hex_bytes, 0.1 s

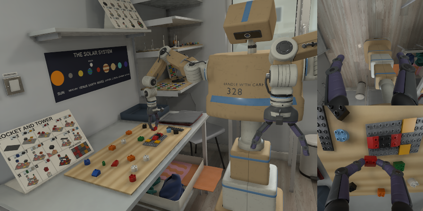R -79 522 1339, 1 100 -1, -58 0 -81, 24, tips 0 -19 147, 0 21 148. L 353 358 630, 0 100 0, -88 0 48, 126, tips 0 75 146, 0 -74 147. Base. Camera 591, -3 27 96, 100 10 0

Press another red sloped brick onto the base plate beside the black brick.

8318817FA7FD807793ED4800800800800800800800800800800800800000800800800800800800800800800
